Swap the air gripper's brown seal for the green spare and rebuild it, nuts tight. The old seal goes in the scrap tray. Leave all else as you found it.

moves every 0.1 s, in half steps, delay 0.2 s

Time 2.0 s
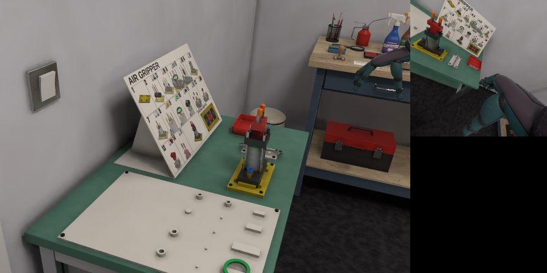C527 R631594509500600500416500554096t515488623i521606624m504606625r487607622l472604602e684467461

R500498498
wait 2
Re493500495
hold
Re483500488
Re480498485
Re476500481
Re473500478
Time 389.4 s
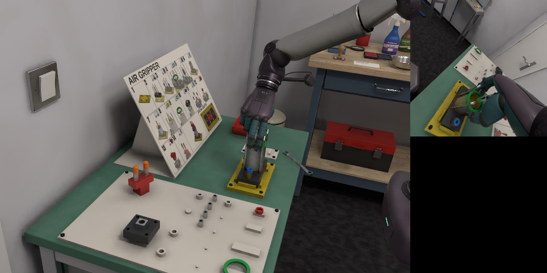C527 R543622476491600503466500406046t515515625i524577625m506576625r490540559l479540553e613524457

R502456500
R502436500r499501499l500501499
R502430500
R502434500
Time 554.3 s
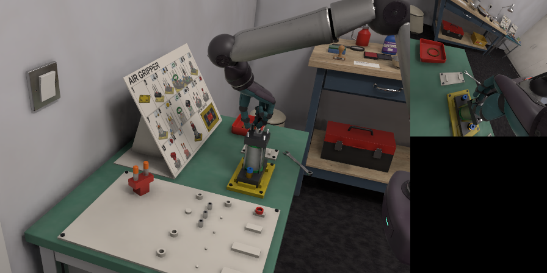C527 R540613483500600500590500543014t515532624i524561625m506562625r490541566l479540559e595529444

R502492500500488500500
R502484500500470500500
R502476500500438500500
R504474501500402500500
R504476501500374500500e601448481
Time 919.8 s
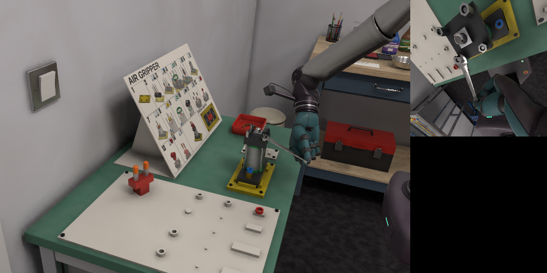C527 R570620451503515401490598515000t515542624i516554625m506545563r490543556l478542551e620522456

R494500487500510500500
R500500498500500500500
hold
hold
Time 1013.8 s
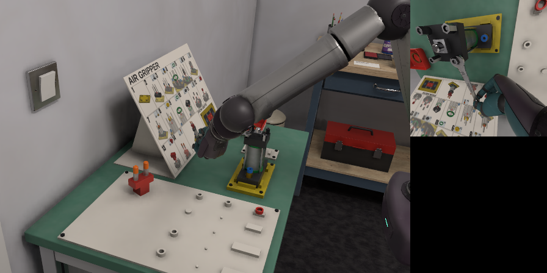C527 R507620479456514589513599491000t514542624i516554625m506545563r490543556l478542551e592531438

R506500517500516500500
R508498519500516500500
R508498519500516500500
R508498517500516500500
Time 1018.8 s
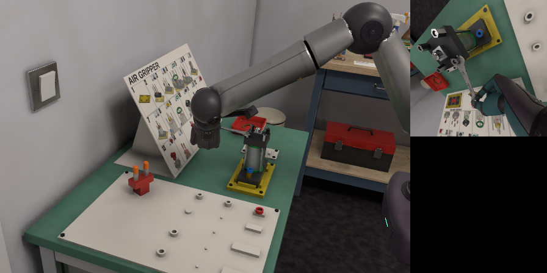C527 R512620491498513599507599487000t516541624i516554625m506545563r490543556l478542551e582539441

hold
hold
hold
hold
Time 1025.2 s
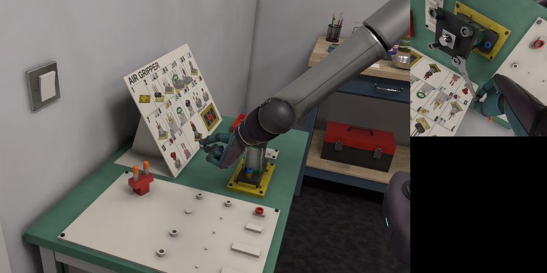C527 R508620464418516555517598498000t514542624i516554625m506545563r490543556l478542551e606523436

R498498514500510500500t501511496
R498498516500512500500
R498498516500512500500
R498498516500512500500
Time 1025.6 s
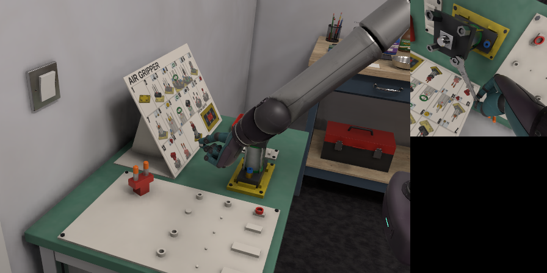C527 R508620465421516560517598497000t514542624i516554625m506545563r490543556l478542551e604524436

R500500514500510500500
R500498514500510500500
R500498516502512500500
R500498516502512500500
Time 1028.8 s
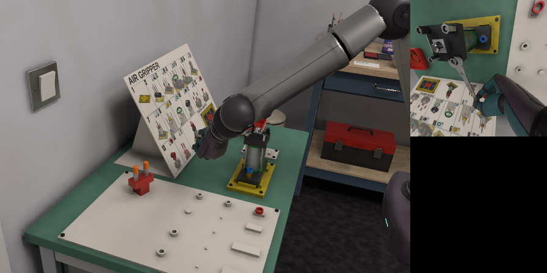C527 R507620477452516586514598490000t515542624i516554625m506545563r490543556l478542551e593530437

hold
R505498507500502500500
R504496513500504500500
R504496517500506500500
R506496517502506500500
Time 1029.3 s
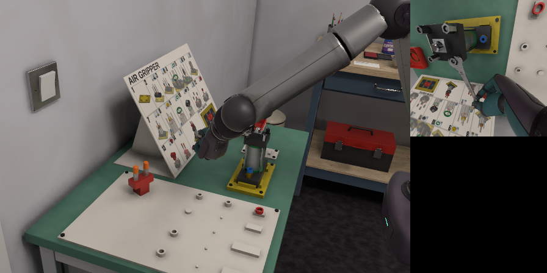C527 R507620477452516586514598490000t515542624i516554625m506545563r490543556l478542551e593530437

hold
R504498513
hold
hold
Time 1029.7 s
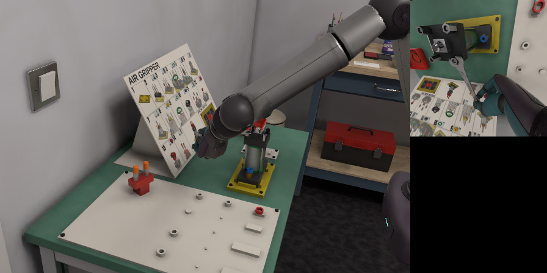C527 R507620478454516587514598490000t514542624i516554625m506545563r490543556l478542551e593530437

hold
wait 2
R506498515500504500500t504511496
R505496521500506500500
R507496521500506500500
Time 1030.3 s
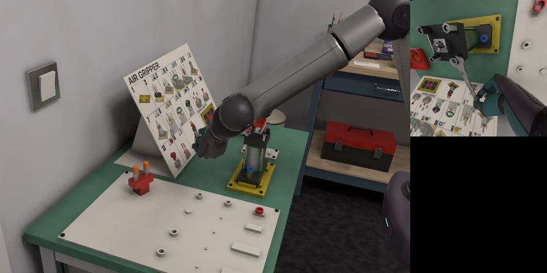C527 R507620478454515588514599490000t515542624i516554625m506545563r490543556l478542551e593530437

R506498517
hold
R505498509500502500500
R505498509
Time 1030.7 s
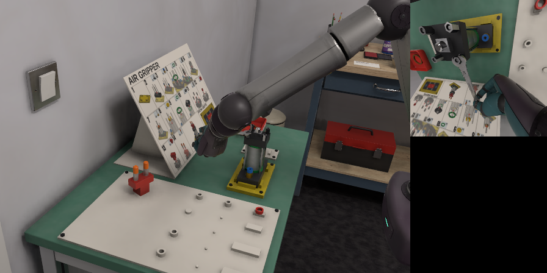C527 R507620480456516589514598489000t515542624i516554625m506545563r490543556l478542551e592531437

hold
hold
R505498511500504500500
R504498513500506500500
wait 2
R505498511502504500500
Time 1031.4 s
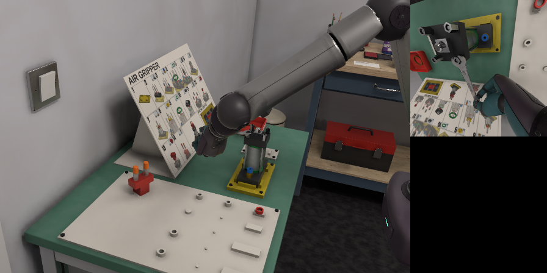C527 R507620480458516589513598489000t515542624i516554625m506545563r490543556l478542551e592531438

hold
hold
hold
hold
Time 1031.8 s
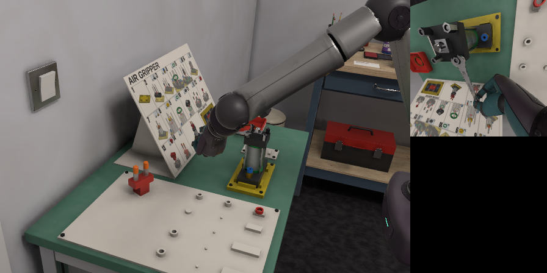C527 R507620480459515590513599489000t515542624i516554625m506545563r490543556l478542551e591531437

R506500513500504498500
R506500515500506498500
R506500515
R506498513500504500500
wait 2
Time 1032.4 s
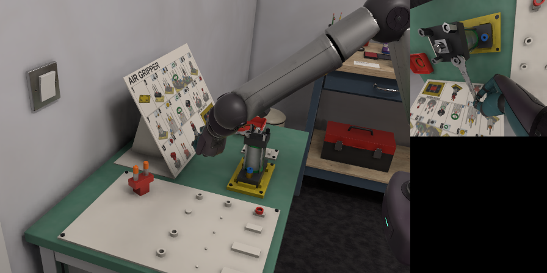C527 R508620481461516591514598489000t515542624i516554625m506545563r490543556l478542551e591532438

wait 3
R505498511500504500500
R506496513500506500500
R506496515500506500500
hold
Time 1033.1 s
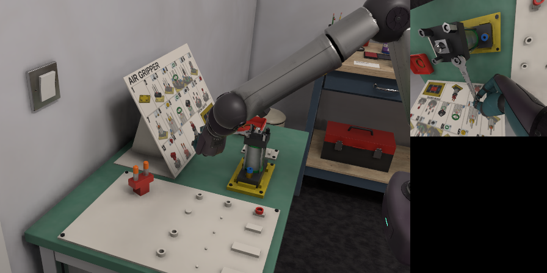C527 R508620481462516591513598488000t515542624i516554625m506545563r490543556l478542551e591532438

R505498511
hold
hold
hold
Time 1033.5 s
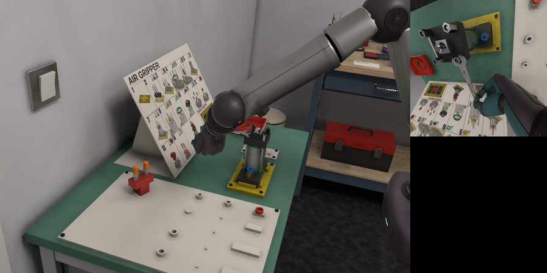C527 R508620482464516592513598488000t515542624i516554625m506545563r490543556l478542551e590532438

hold
R507498511500504500500
R506498513502508500500
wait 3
R507498511500502500500
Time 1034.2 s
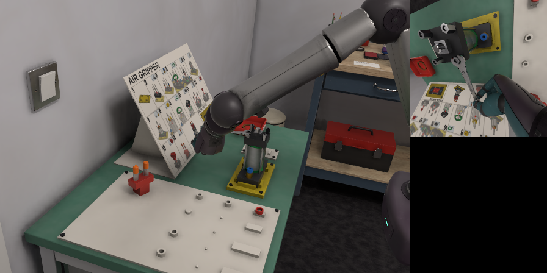C527 R508620482466515593513598488000t515542624i516554625m506545563r490543556l478542551e590533438

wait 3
R508498515500504500500
R508498519500506500500
hold
hold
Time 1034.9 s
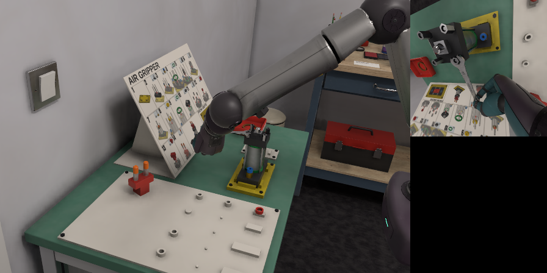C527 R508620483467516593512598488000t515542624i516554625m506545563r490543556l478542551e589533438

R507498511
hold
hold
R507498509502502500500
hold
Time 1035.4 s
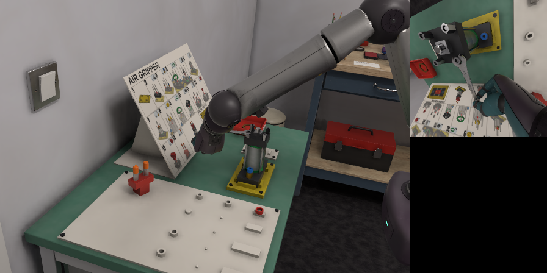C527 R509620484469516594512598487000t515542624i516554625m506545563r490543556l478542551e589533438

hold
hold
R507500511500504500500
R506500513500508498500
hold
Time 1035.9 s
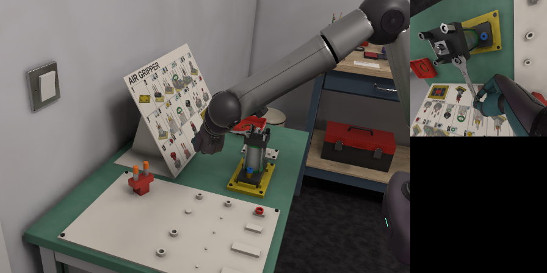C527 R509620484469515594512599488000t515542624i516554625m506545563r490543556l478542551e589533438

hold
R507498511500502500500
hold
hold
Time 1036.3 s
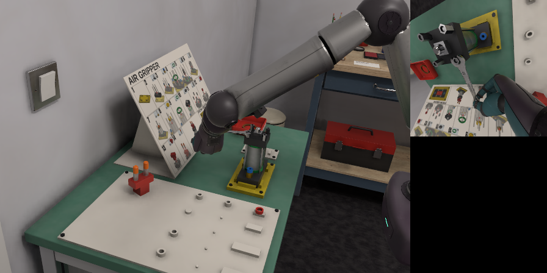C527 R509620484472516595512598487000t515542624i516554625m506545563r490543556l478542551e588534438

Rt505511496
hold
hold
R507496511500504500500
R506496513500508500500
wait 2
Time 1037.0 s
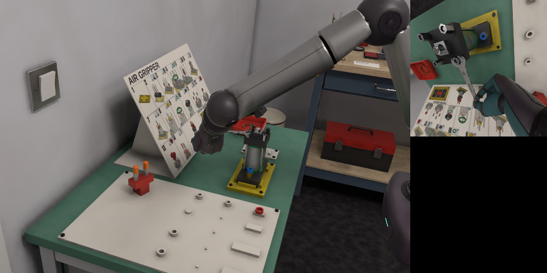C527 R509620484473516595512598487000t515542624i516554625m506545563r490543556l478542551e588534438

R507498511
hold
hold
hold
R507498509
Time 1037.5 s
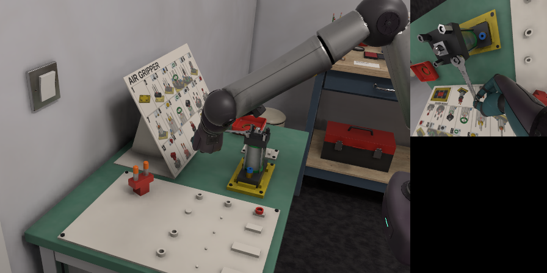C527 R509620485475516595511598487000t515542624i516554625m506545563r490543556l478542551e588534438

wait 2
R505498505502496500500
R504498499502492500500
R501498492502488500500
R500498486500484500500
R500498484500484500500
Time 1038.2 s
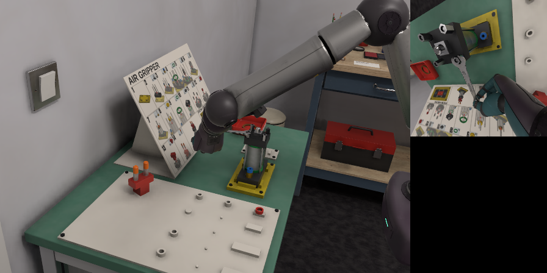C527 R509620484472515595512599488000t515542624i516554625m506545563r490543556l478542551e588533438

R500500486500486500500
R499500490500490500500
R501500494
hold
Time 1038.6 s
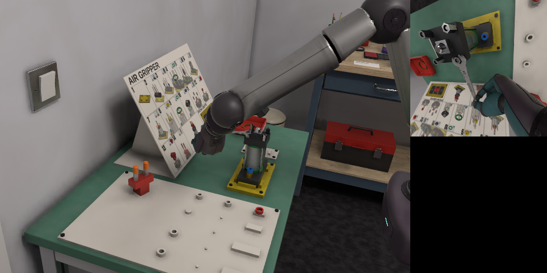C527 R508620482465515592513599489000t516541624i516554625m506545563r490543556l478542551e590532438

hold
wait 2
R498496502500500502500
R490494501499500504500
R484492502
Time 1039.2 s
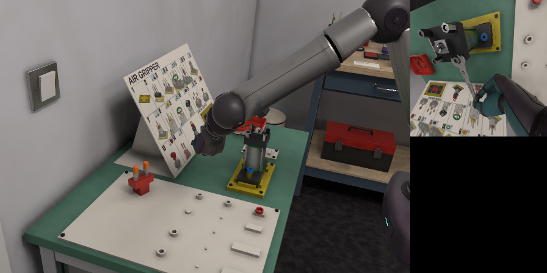C527 R508620482463515592513599489000t516541624i516554625m506545563r490543556l478542551e590532438

R482490502499498506500t502511496
R486492502
hold
hold
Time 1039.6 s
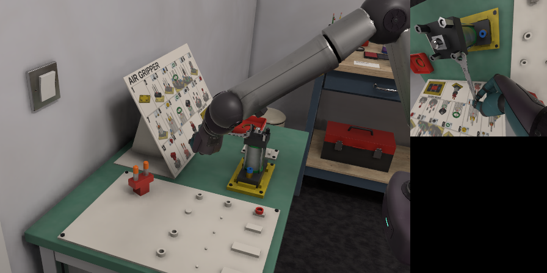C527 R505619482463514592511599489000t517541624i516554625m506545563r490543556l478542551e589533438

hold
hold
hold
hold
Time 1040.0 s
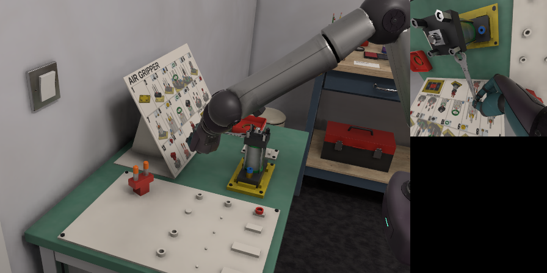C527 R504619482462514591510599489000t517541624i516554625m506545563r490543556l478542551e589533438

R502486502500500502500t501511496
R500474502499502506500
R498462502501502508500
R496460501501500510500
R496478499501496508500
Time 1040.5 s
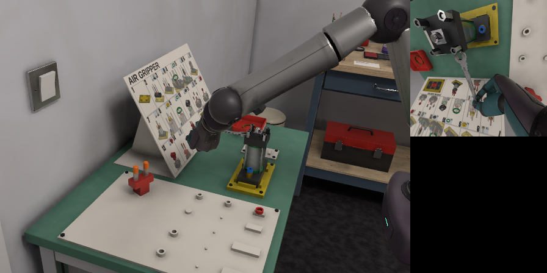C527 R504616482462513592508599489000t517541624i516554625m506545563r490543556l478542551e591532438

R498500498499494504500
R500522498
R500528498
R502522500t500511496
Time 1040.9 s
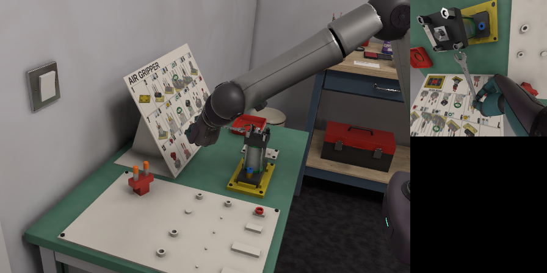C527 R503614481460512591505599489000t517541624i516554625m506545563r490543556l478542551e592531437

R502512500
hold
hold
hold
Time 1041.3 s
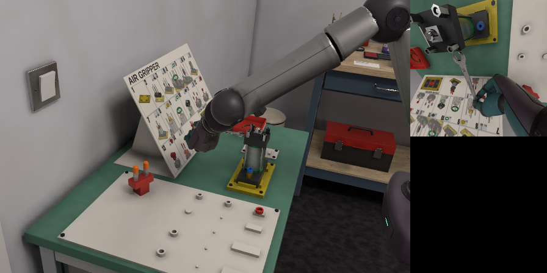C527 R503617481460512591505599489000t516541624i516554625m506545563r490543556l478542551e591532437

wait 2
R504498501504502497500
R506500499507502493500
R508500499507502491500
R510500499505502491500
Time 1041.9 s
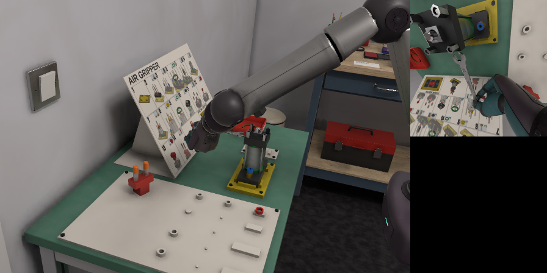C527 R503617481460511591506599491000t516541624i516554625m506545563r490543556l478542551e590532437

R514500500
R518500500502502496500
R522500499
R522498501
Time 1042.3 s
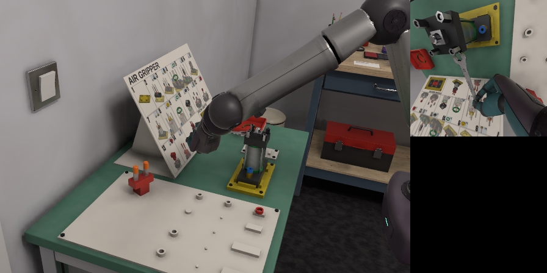C527 R505618481462511592510599493000t516541624i516554625m506545563r490543556l478542551e589533436

R516498500
R510498501
Rt499511496i502487495
hold
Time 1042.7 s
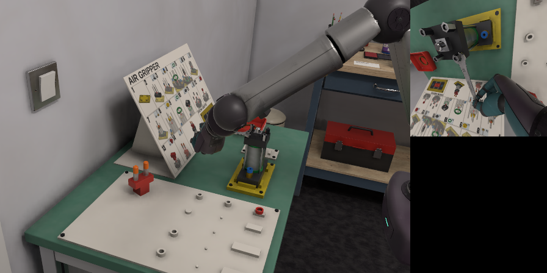C527 R507618481462510592511599493000t516541624i516554625m506545563r490543556l478542551e591532436

hold
hold
hold
hold
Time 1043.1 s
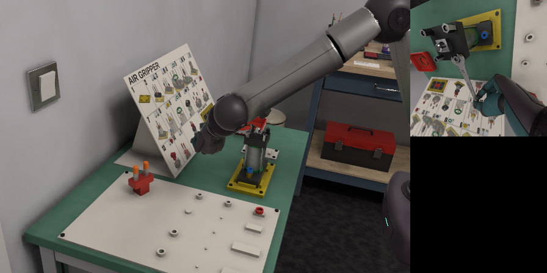C527 R507618481462510592511599493000t515541624i516554625m506545563r490543556l478542551e591532436

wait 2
R502502502498500502500
R504506502496502501500
R503510504496504499500
R505512507497506496500
R505510509497508492500
R505508509499508492500
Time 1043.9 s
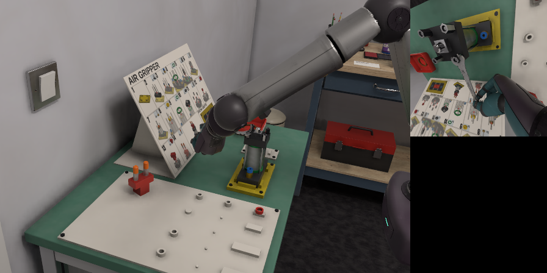C527 R507619481463512592510599492000t515541624i516554625m506545563r490543556l478542551e590532437

R505504509499510494500
R505500509500510498500
R505498511500510500500
R505500511500510500500
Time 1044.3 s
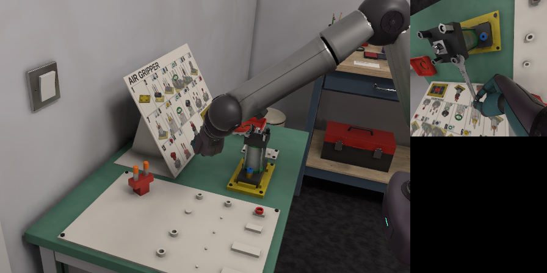C527 R508620482468514594514599490000t515541624i516554625m506545563r490543556l478542551e588534437

R506500513500510500500
R506498513500512500500
R506498515500512500500
R508498515500512500500
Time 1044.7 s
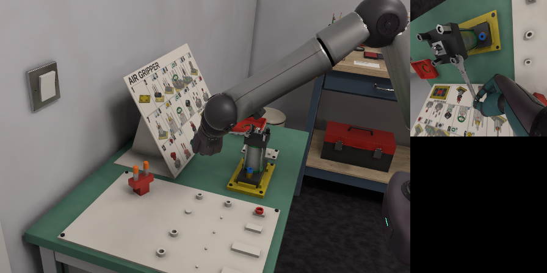C527 R508621483473514595513599489000t515541624i516554625m506545563r490543556l478542551e587535438

R508498517500512500500
R510498517500512500500
R510498519500512500500
R510498519500512500500
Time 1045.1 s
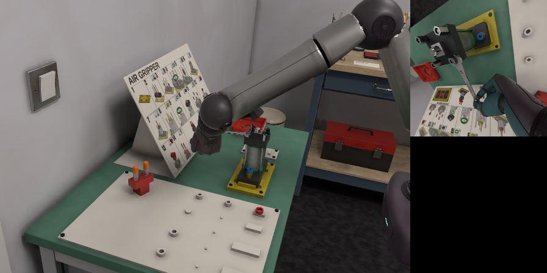C527 R509621484479514597513599488000t514542624i516554625m506545563r490543556l478542551e585536438

R510498519500512500500
R510498519500512500500
R512498520500512500500
R512498520502512498500
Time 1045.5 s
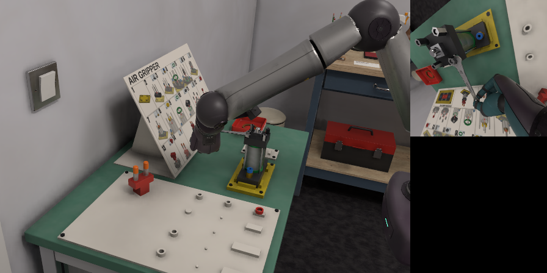C527 R509621486484514598512599487000t514542624i516554625m506545563r490543556l478542551e584537438

R504498502500500500500
hold
hold
hold
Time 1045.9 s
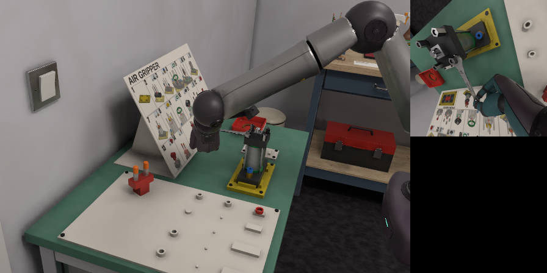C527 R510621487488514598511599487000t514542624i516554625m506545563r490543556l478542551e584537439

hold
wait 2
R507498509500504500500
R510498515502508498500
R510498517
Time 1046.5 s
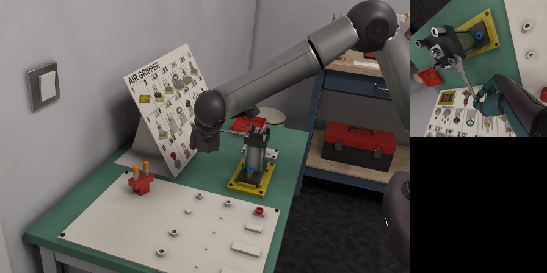C527 R510620487487514598511599487000t515542624i516554625m506545563r490543556l478542551e584537439

Rt502511497
hold
R509498511500502500500
hold
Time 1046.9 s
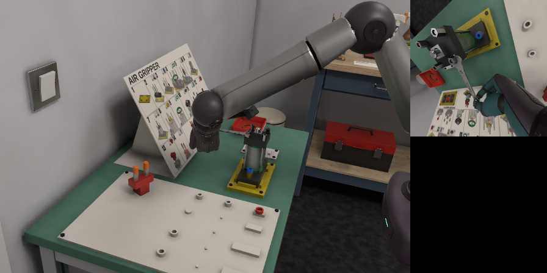C527 R510620487489514598511599487000t515542624i516554625m506545563r490543556l478542551e583538439

hold
hold
R510498515500504500500
R514498520500508498500
hold
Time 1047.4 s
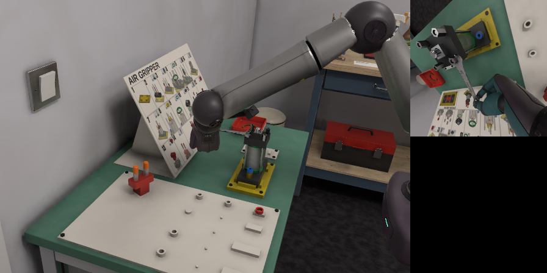C527 R510621488490514598511599487000t515542624i516554625m506545563r490543556l478542551e583538439

R510498515
hold
hold
hold
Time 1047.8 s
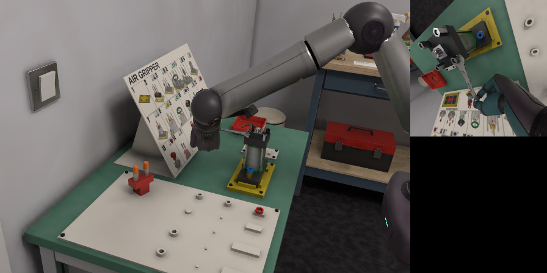C527 R511620489493514599511598487000t515542624i516554625m506545563r490543556l478542551e583538439

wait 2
R504498502502494500500
R501498494502488500500
R498498488500484502500
R496498483500484502500
